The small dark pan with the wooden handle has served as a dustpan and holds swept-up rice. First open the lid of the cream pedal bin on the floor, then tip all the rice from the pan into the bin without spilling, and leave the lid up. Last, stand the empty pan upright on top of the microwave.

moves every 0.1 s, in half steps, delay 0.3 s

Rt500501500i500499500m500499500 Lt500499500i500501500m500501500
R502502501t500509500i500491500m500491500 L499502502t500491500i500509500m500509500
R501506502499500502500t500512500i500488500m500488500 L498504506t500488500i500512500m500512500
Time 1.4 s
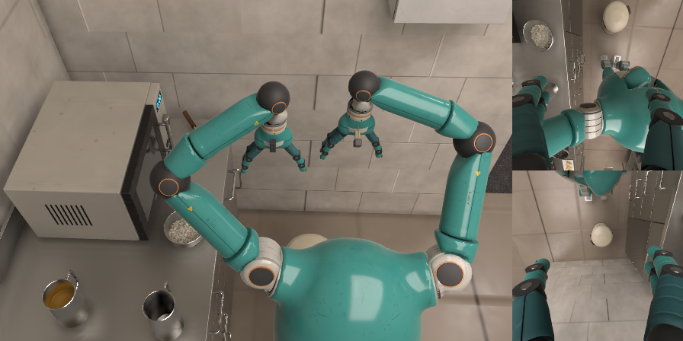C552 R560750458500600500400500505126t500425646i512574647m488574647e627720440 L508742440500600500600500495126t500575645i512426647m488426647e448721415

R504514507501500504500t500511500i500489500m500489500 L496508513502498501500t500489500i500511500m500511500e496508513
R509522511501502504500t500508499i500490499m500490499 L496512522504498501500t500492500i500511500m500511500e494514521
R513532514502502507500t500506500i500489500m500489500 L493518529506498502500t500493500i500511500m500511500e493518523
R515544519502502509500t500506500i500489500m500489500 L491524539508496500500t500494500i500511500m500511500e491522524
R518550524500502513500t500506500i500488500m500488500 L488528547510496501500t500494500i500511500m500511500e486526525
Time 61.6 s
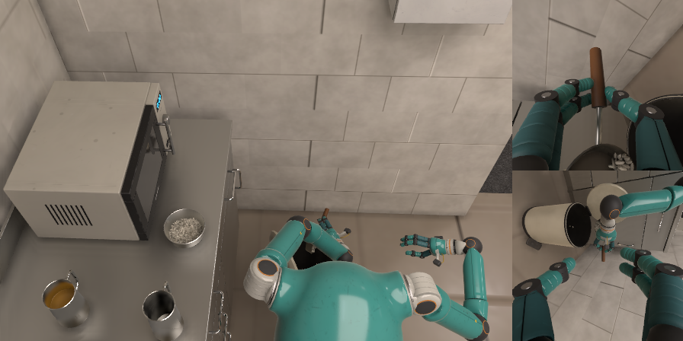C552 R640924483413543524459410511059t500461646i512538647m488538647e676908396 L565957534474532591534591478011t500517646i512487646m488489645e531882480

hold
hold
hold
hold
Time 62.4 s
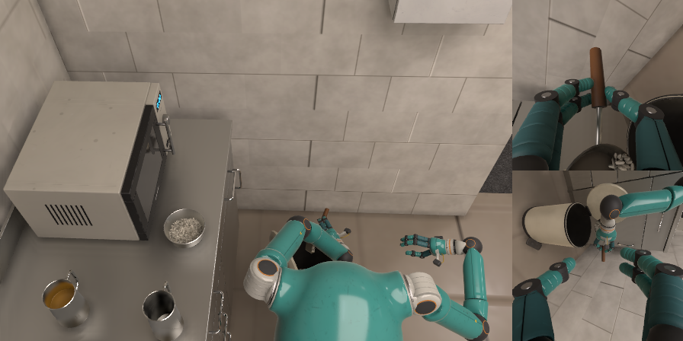C552 R640924483413543524459410511059t500461646i512538647m488538647e676908396 L565957534474532591534591478011t500517646i512487646m488489645e531882480

hold
hold
L500500500499500502500
L502498501
L502498499501500504500
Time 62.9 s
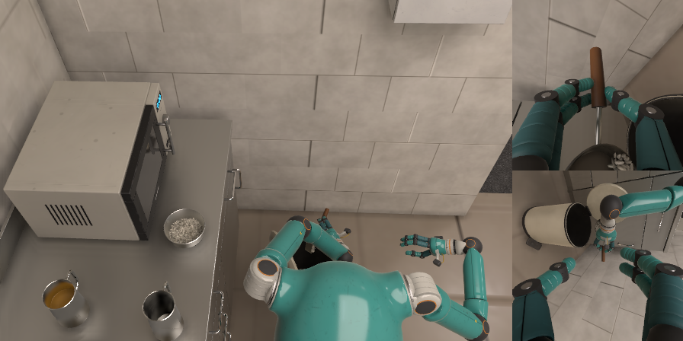C552 R640924483413543524459410511059t500461646i512538647m488538647e676908396 L565957534474532591534591478011t500516646i512487646m488489646e531882480

hold
L501500498501500504500
L502498499501500504500
L502498499502500507500
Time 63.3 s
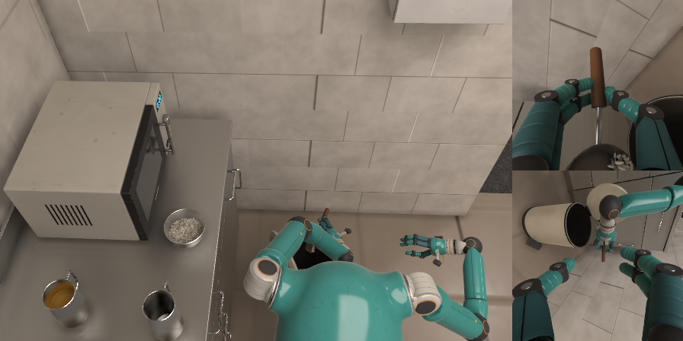C552 R640924483413543524459410511059t500461646i512538647m488538647e676908396 L565957534474530592533592479011t500516646i512487646m488489646e532882480

L502498499502500507500
L502498499502500507500
L502496499502500507500
L502498499502500507500
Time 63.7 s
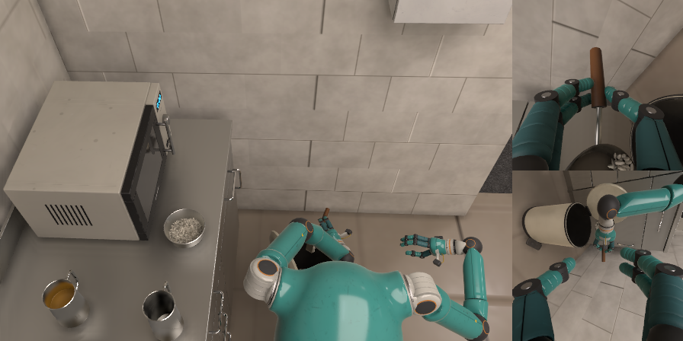C552 R640924483413543524459410511059t500461646i512538647m488538647e676908396 L566957533473527592529594481011t500516646i512487646m488489646e534883478

L502498499502500507500
L502498499502500507500
L502498499502500507500
L502498499502500507500
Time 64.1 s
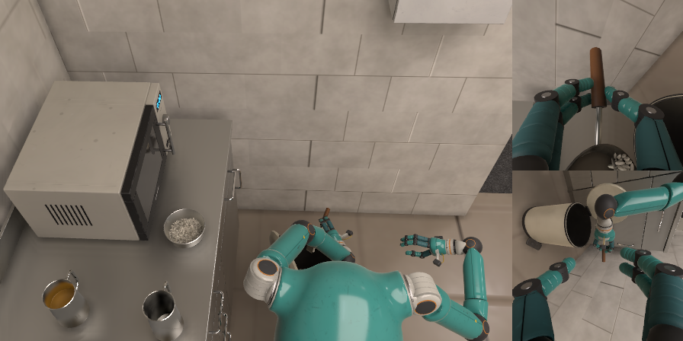C552 R640924483413543524459410511059t500461646i512538647m488538647e676908396 L566956533472524593525595483011t500516646i512487646m488489646e535885477

L502498499502500507500
L501498498502500509500
L501498498502500509500t500472484m500518491
L502498499502500507500
